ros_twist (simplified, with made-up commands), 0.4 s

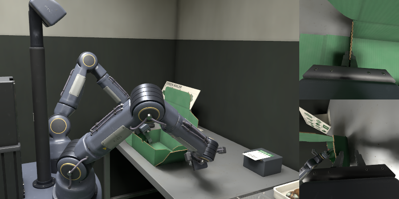R 534 -187 77, 29 80 -52, 0 -54 -84, 35. L 535 207 25, 51 0 -86, 1 -100 0, 2. Base. Camera -123 -1105 559, 44 88 -20, 90 -44 2

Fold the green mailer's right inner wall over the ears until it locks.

right_twist: {linear: {x: -0.003, y: 0.096, z: 0.046}, angular: {x: 0.10, y: -0.05, z: -0.08}}
right_gripper: {position: 0.082}
left_twist: {linear: {x: -0.001, y: 0.001, z: 0.000}, angular: {x: 0.01, y: 0.00, z: 0.00}}
left_gripper: {position: 0.001}
cmd_vel: {linear: {x: 0.000, y: 0.000}, angular: {z: 0.000}}
